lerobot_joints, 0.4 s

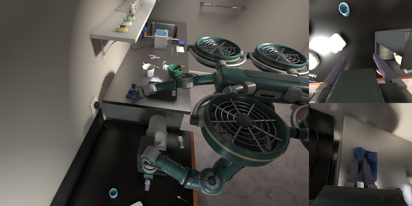R joints 68 10 -64 40 19 -64 -145, 594 -226 931, 61 -36 -70, -11 -92 38, 12. L joints 62 47 -62 75 70 -92 23, 398 296 894, 0 0 -100, 0 -100 0, 80. Torso joints 578. Camera 384 592 1694, 4 -71 -70, -99 -12 6
{"right_j1.pos": 67.8, "right_j2.pos": 10.1, "right_j3.pos": -64.2, "right_j4.pos": 39.8, "right_j5.pos": 18.5, "right_j6.pos": -64.0, "right_j7.pos": -144.8, "right_grip.pos": 14, "left_j1.pos": 61.9, "left_j2.pos": 47.2, "left_j3.pos": -61.8, "left_j4.pos": 75.2, "left_j5.pos": 70.2, "left_j6.pos": -91.6, "left_j7.pos": 23.0, "left_grip.pos": 100, "t1.pos": 578.3}

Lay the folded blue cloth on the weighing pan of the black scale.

{"right_j1.pos": 67.6, "right_j2.pos": 10.8, "right_j3.pos": -64.3, "right_j4.pos": 40.5, "right_j5.pos": 18.5, "right_j6.pos": -64.7, "right_j7.pos": -145.1, "right_grip.pos": 7, "left_j1.pos": 61.8, "left_j2.pos": 47.3, "left_j3.pos": -61.7, "left_j4.pos": 75.4, "left_j5.pos": 70.3, "left_j6.pos": -91.6, "left_j7.pos": 23.1, "left_grip.pos": 100, "t1.pos": 578.1}
